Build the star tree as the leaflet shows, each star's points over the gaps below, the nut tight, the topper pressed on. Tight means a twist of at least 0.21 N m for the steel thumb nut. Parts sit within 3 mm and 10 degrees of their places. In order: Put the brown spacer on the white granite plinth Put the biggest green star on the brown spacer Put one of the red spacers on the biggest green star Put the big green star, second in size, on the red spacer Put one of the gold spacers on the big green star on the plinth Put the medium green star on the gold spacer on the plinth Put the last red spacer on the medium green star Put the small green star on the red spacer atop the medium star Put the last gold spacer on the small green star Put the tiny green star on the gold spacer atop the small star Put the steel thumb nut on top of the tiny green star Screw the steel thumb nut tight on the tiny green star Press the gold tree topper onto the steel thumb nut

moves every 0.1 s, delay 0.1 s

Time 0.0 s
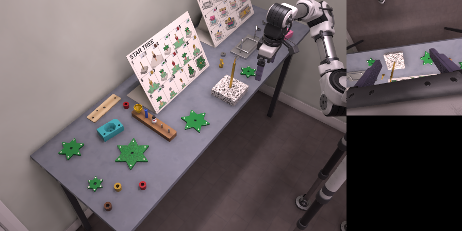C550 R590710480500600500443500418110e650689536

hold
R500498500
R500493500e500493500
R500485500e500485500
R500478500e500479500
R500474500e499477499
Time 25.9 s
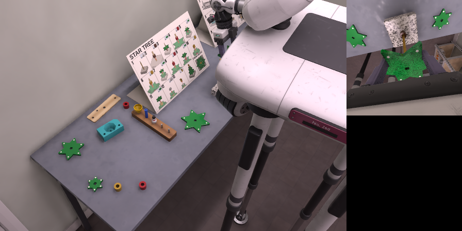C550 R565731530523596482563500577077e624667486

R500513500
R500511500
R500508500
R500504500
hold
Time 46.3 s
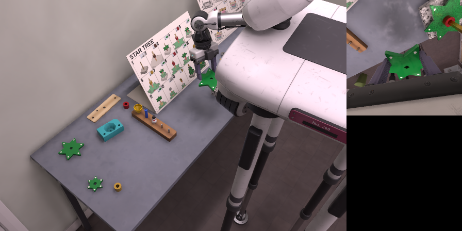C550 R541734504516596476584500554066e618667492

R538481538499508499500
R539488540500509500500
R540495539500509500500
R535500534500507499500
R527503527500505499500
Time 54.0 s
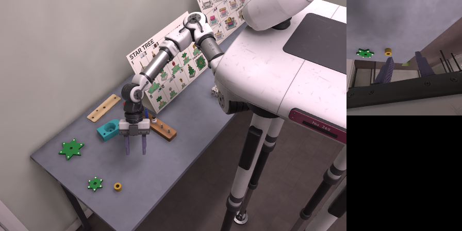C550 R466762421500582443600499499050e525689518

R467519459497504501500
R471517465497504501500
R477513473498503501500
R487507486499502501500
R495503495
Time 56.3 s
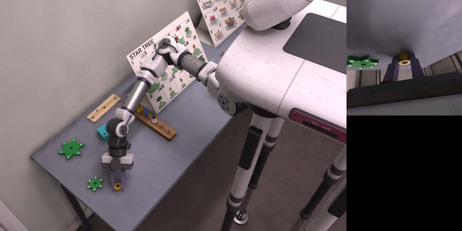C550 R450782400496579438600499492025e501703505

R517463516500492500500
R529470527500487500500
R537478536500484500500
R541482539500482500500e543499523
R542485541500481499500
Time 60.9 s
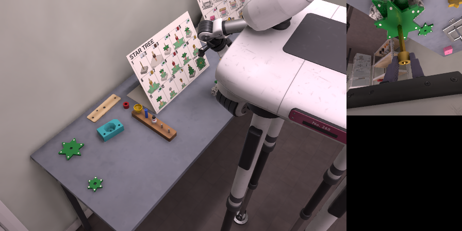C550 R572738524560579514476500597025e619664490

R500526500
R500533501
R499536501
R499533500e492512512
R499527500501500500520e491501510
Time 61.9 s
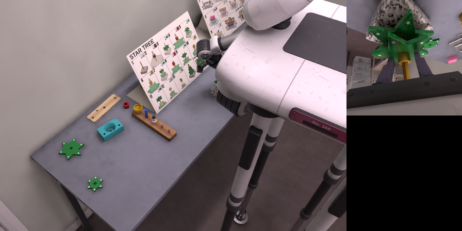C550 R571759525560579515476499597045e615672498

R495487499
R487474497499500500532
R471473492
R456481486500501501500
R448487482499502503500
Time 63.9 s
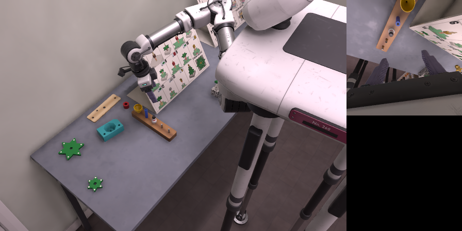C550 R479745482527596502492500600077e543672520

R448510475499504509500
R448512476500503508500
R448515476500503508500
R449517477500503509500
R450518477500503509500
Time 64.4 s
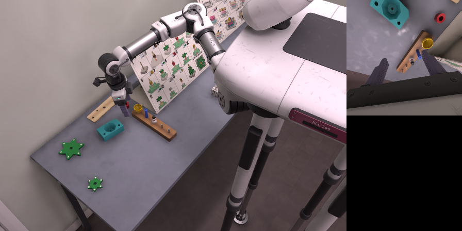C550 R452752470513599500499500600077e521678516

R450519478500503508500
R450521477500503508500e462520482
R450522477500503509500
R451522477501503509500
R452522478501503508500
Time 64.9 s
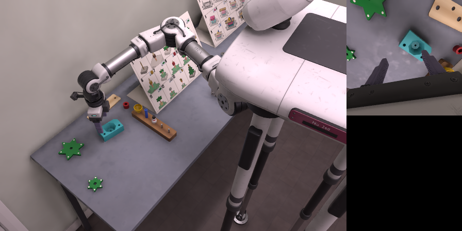C550 R429761459501600500504500600077e505686508

R452522478501503508500
R453522479501503509500
R458518482501502508500
R467513486500501506500
R482507493500501504500
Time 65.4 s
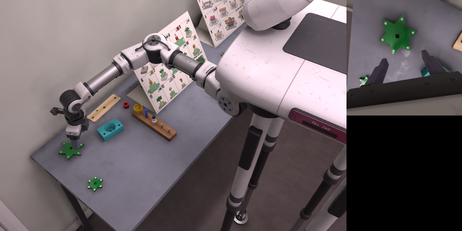C550 R406771447489599501509500600077e489694495

R494503499
hold
hold
hold
hold
R499512500
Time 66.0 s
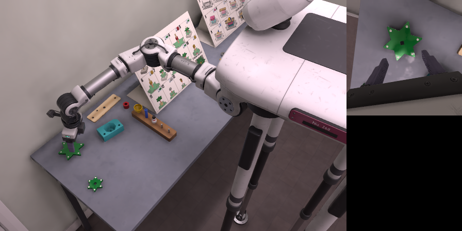C550 R403773446486599501509500600077e486695492

R498524499
R499530498
R500526499500500500460
R500518500500500500460
R500509500500500500460
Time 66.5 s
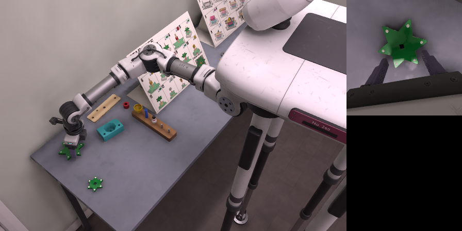C550 R402785446486599501509500600077e485702490

hold
R500500500500500500460
R500500500500500500460
R500500500500500500490
R500500500500500500490
R500500500500500500490
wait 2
Re500505500
Re502512501
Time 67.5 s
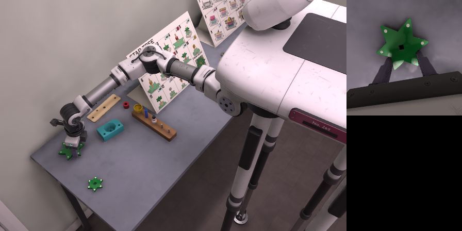C550 R402786446486599501509500600055e485702490

Re504517502
R501495501e506514504
R503480501500499500500e505500506
R508466504500496500500
R521465509500490500500
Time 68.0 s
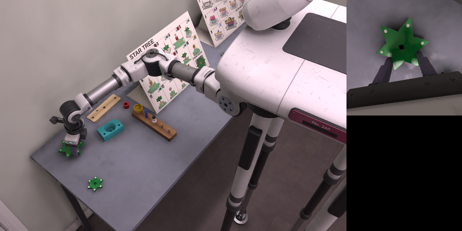C550 R403780446486599501508500600055e487707492

R533473516500484500500e528478531
R540482519500481500500e534480533
R542486519500480499500e535486530
R542488519500480499500
R542488519500480499500
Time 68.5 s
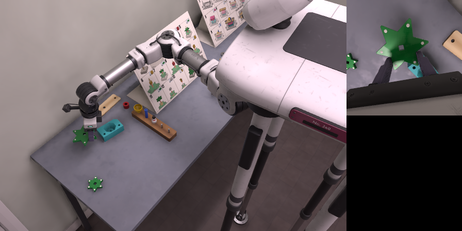C550 R423768456486599497475499597055e505697509

R542487519500480499500
R543487519500480499500
R543487520500480500500
R543487520499480500500
R542487519500480499500
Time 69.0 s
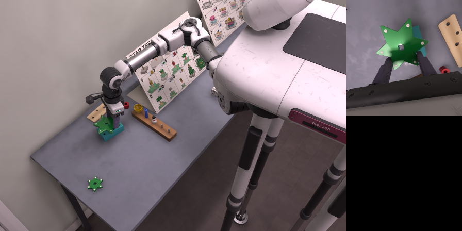C550 R443762465487599493446499584055e523692518

R542487519500480499500
R542487519500480499500
R542488520500480499500
R542488519500480500500
R542488518499480500500
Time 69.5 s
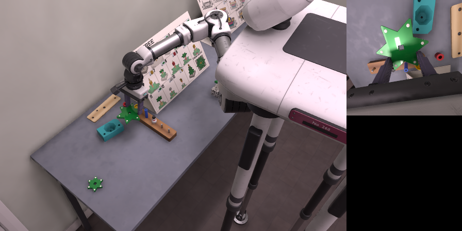C550 R467754475491599489417499556055e552688524

R543487519499480499500
R543487520500480499500
R542487520500480499500e549500494
R542487520500480500500
R543488521500480500500
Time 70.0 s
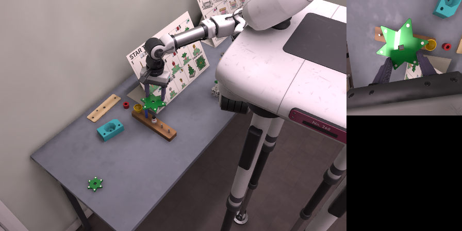C550 R487748484496599487404499527055e573687522

R544488521500480499500
R543487520500480499500
R542487520500480499500
R542486520500480499500
R542486520500480499500
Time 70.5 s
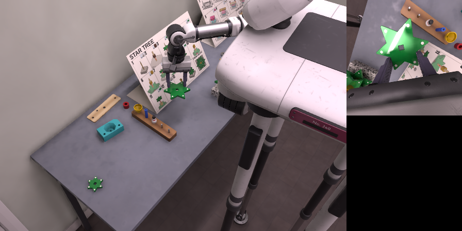C550 R510742495501599486400499491055e597687513

R542486520500480500500
R542487520500480500500e534499474
R542487521500481499500e531486472
R542487521500481499500e530491472
R542486520500480500500e525506475
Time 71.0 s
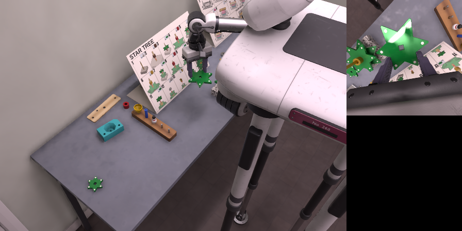C550 R532735505506599487410500457055e616685500

R542487520500480500500
R542488521500480499500
R540489519500481499500
R533491516500484500500
R524493513500488500500e508512490
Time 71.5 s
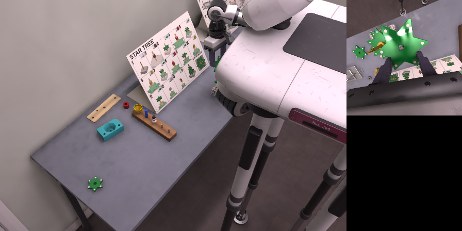C550 R553728515509599490430499428055e628688487

R513496507500493499500e503510497
hold
hold
hold
B500498500
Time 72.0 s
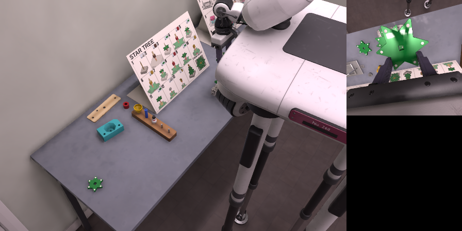C550 R558727517511599491437500423055e630692484

B499492500
B499483500
B498475500
B499471500
B499473500
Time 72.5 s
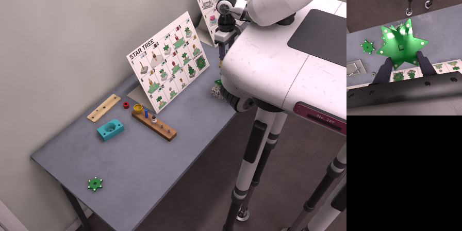C550 R563727523511599491437500423055e634692489

B499480500
hold
hold
hold
hold
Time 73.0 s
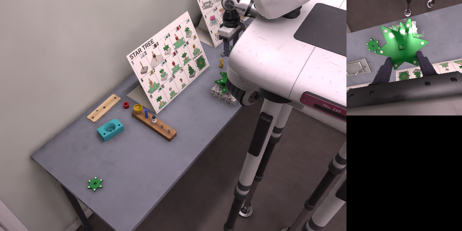C550 R567727528511599491437500423055e639692496

hold
hold
hold
hold
R499500500
R497500500 B498499500
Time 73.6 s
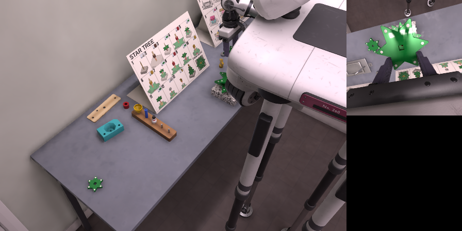C550 R567727528511599491437500423055e639692495

R495500500 B496498500
R494500500 B494496500
R493499501 B493496500
R491500501 B492495500
R489500500 B491494500
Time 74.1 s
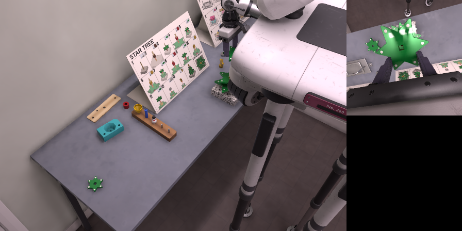C550 R567727528511599491437500423055e640691497

R488500500 B490493500
R487500501 B489493500
R485500501 B488493500
R484499500 B487492500
R484499500 B486491500
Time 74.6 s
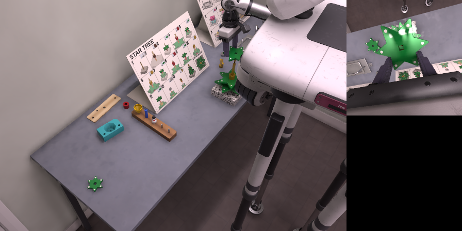C550 R566727528511599491436500423055e642690504

R484500501 B486491500
R483500501 B486491500
R482500500 B486491500
R483500500 B485491500
R484500501 B485491500
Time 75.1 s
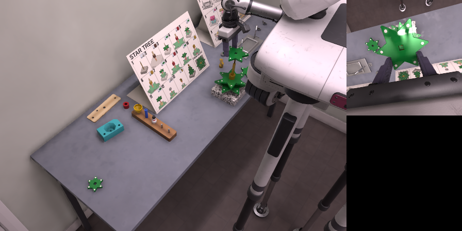C550 R566727528511599491437500423055e645688510

R484499501 B486491500
R484500501 B487491500
R485500501 B488492500
R486500500 B488493500
R487500500 B489493500
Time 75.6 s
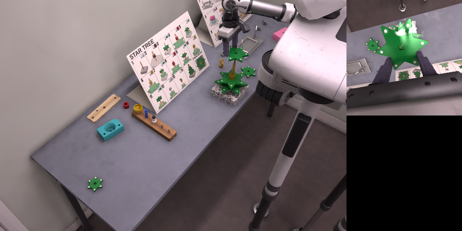C550 R566727529511599491436500423055e646687514

R488500500 B490494500
R490500501 B491494500
R491500500 B492495500
R493499500 B494496500
R495499500 B496498500
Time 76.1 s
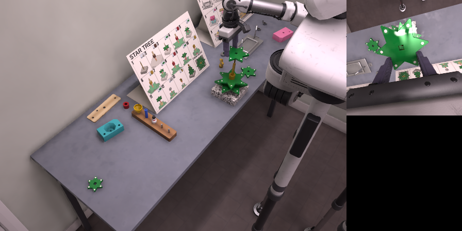C550 R567727528511599491437500423055e647686517

R496500500 B497498500
hold
hold
hold
hold
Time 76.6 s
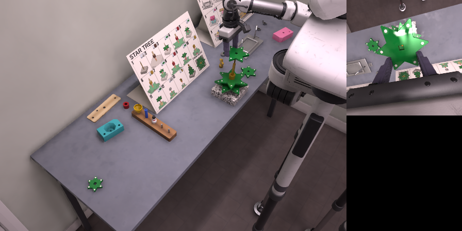C550 R567727528511599491436500423055e648686518

R500504500e501497499
R500509500e502494498
R499513500e503490497
R499515501e503486496
R500515501e503487496
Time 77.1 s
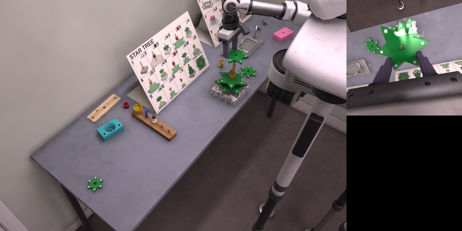C550 R566731528511599491437500423055e648682517

R500513500e503491497
R500511500
R500509500
R500507500
R500505500
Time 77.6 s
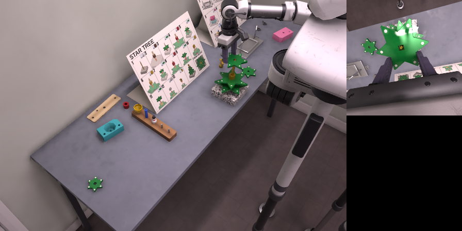C550 R566737528511599491436500423055e649681517

R500505500
R500505499
R500506499
R500508500
R500514500
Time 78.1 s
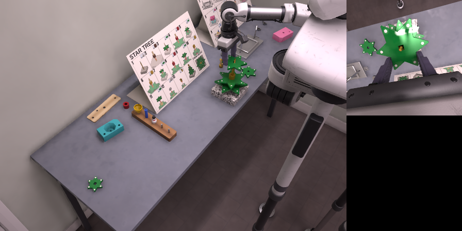C550 R566740528511599491437500423055e649682517

R500519500
R500523500
R499524500
R499523500
R500520500501500501516
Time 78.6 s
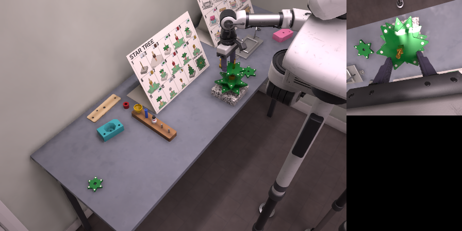C550 R566750528511599491436500423055e649687518

R500513500
R500505500500500500500
hold
hold
hold
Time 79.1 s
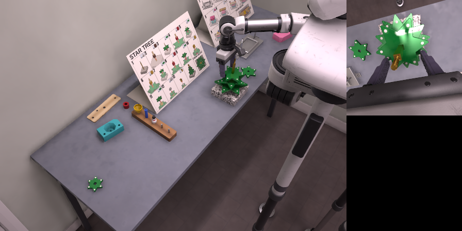C550 R566755528511599491437500423071e649690518

R496486503
R489474508500500500479
R474472515500502501500
R461478516501504501500
R453484501502509502500
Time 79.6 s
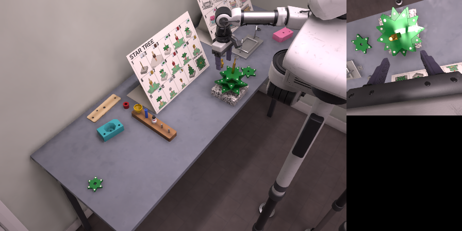C550 R559746532510599491435499424070e644686520

R452488482503513503500
R453490469504516503500
R454491466504517503500
R454492466504518503500
R453492468504518503500
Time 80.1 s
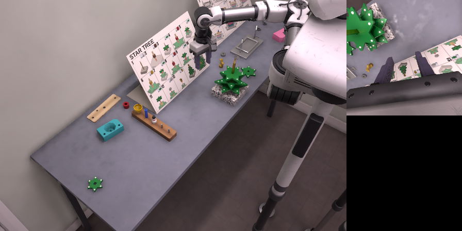C550 R535740521504600495418500443050e624682529

R452491470504518503500
R451491473504518503500
R449491476505518503500
R448491479505519502500
R447491482505519502500
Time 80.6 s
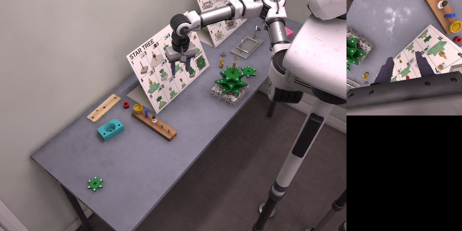C550 R506735506499600504403500475050e593673531

R446491485505519502500
R445490489505518501500
R444490494505518500500
R444490498506518500500
R445492501506518500500
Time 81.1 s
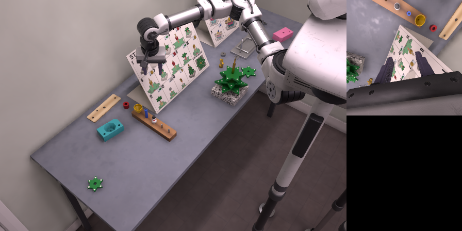C550 R477730501502599513400501509050e562668522

R446494504505518500500
R449498506505518500500
R456507506506518499500
R464517506506518498500
R474530505505518498500
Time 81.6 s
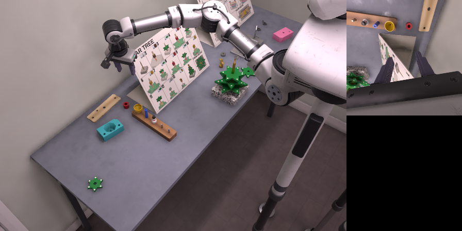C550 R453732504510597520409500541050e536672506

R483540504505519498500
R491549503505518498500
R496554502505518497500
R500557502504517497500
R502556501504517497500
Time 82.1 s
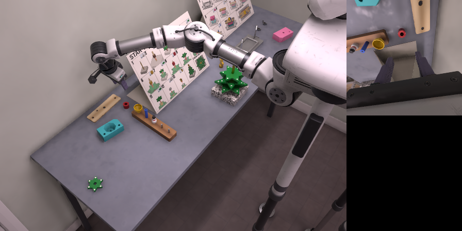C550 R448756505522595523427500568050e524688496

R502548500503514498500
R501537500502511498500
R501520500501506499500
hold
R500500500
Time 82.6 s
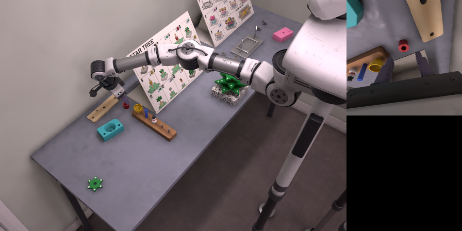C550 R449772505529593522439500579050e520698490

hold
R500502500
R500513500
R499524500
R499528500
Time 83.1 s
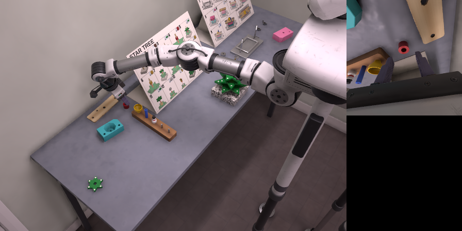C550 R448777505529593522439500579050e520701489

R499525500501500500460
R500517500501500500460
R500509500500500500460
hold
hold
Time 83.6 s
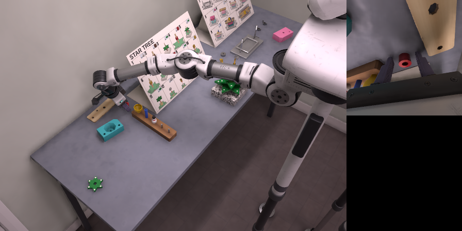C550 R448785505529593522439500579046e518706486

R500500500500500500461
hold
hold
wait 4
R500483500
R501466499
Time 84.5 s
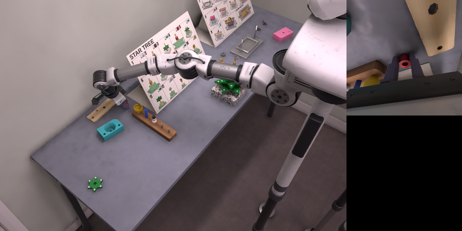C550 R448785505529593522439500579025e518706486

R505452498500501500500
R511450493500504500500
R521454488500507500500
R532463482500511499500
R541473476499514499500
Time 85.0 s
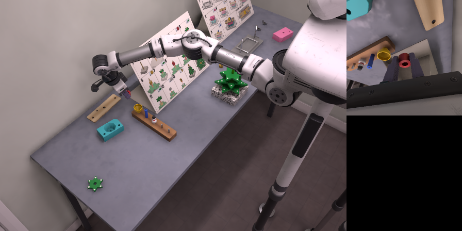C550 R454761501529593521444499583025e524691496

R546482473499515499500
R548487471499516499500
R548488471499517499500
R549488472499517499500
R550489474499517499500
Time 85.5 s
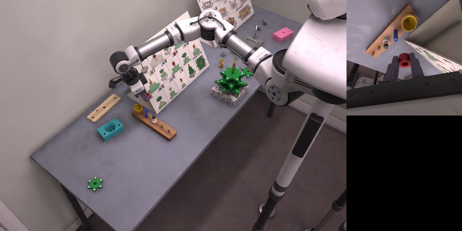C550 R478752487534593512469499595025e539681511

R550489477499518499500
R550488480500518499500
R551487485500519500500
R552487490499519500500
R551486496499520499500
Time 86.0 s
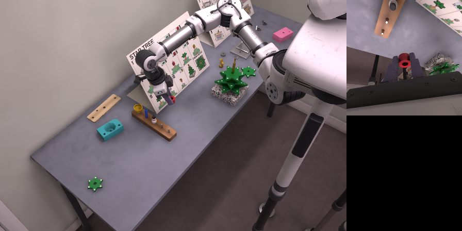C550 R507746477535594500503499600025e562672523

R549486502499520499500
R548486508499520499500
R548487514499519500500
R546487521500519500500e567499509
R544487526500519499500e569509507
